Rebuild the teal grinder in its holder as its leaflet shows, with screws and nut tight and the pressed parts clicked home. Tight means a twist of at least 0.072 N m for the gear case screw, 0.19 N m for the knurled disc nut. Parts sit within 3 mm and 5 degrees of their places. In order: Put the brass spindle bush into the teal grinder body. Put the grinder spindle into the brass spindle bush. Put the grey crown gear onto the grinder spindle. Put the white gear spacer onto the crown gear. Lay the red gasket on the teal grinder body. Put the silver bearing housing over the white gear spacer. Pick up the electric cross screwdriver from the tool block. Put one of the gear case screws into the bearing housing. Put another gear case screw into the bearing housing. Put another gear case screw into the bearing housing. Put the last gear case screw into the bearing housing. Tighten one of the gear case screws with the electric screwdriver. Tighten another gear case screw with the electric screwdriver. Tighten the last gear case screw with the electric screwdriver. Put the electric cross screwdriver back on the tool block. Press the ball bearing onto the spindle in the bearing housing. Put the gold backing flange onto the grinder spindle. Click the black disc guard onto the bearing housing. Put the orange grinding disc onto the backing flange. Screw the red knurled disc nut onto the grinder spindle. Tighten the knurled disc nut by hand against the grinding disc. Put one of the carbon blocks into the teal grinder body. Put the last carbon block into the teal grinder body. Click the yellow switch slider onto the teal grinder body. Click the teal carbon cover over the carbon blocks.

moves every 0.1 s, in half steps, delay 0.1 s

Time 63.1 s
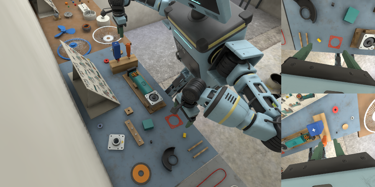C554 R469654477501600500460501592034e486620550 L552677346500600501460499592100e617625304

R451512583
R455514580e537504541
R459526569
R462538559501502503500
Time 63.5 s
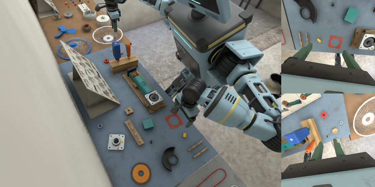C554 R459657495501600500460501592034e494623560 L552676346500600501460499592100e617625304

R470556550
R475570541
R480584532
R485590526
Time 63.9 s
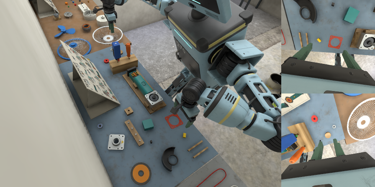C554 R452666505500600500461500592034e499626565 L552677346500600501460499592100e617625304

R489594524
R491594525
R488586521
R488582516
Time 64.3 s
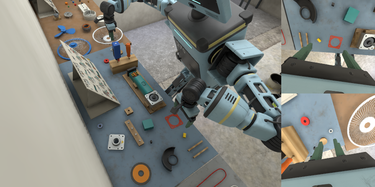C554 R449688512500600500461500592034e502630568 L552677346500600501460499592100e617625304

R492578509
R497572505e494510494
R498558503
R499544502
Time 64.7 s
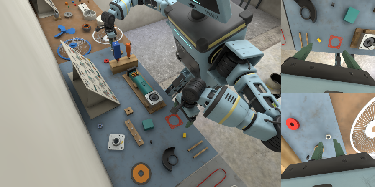C554 R447705514500600500461500592034e501633567 L552677346500600501460499592100e617625304

R502530501
R500516500
R500508500
hold
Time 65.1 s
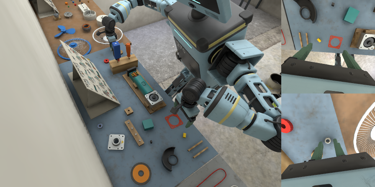C554 R447712515500600500461500592034e500635566 L552677346500600501460499592100e617625304

hold
hold
R498500499
R497504498
R497508498
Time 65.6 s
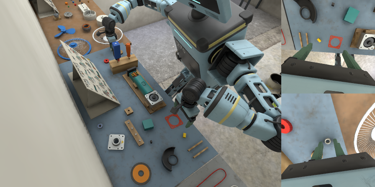C554 R447713514500600500461500592034e500635566 L552677346500600501460499592100e617625304

R497510498
R498510499
R500508500
hold
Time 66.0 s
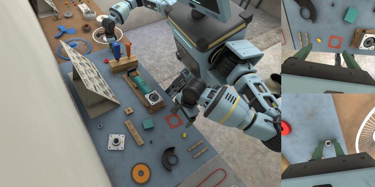C554 R447715514500600500461500592034e499636565 L552677346500600501460499592100e617625304

hold
hold
R500500500500500500466
hold
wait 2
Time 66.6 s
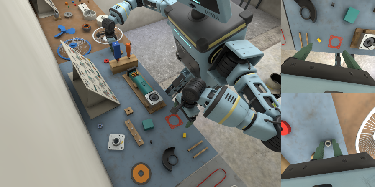C554 R447715514500600500461500592027e499636565 L552677346500600501460499592100e617625304

hold
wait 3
R500492500
R500482500
R501464498
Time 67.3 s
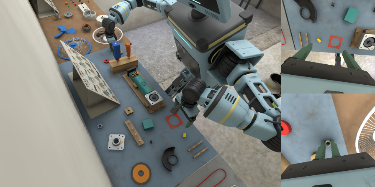C554 R447714514500600500461500592018e499636565 L552677346500600501460499592100e617625304

R501446498
R500426496500498500500
R503414490
R508406486
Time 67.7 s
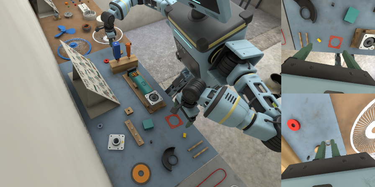C554 R447701513499600500460500592018e501633567 L552677346500600501460499592100e617625304

R514404483
R515404481
R515408481e491476495
R514408478
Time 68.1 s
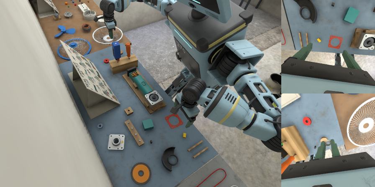C554 R450680510499600500460500592018e501629567 L552677346500600501460499592100e617625304

R513408477
R517416470
R523428463
R532442451
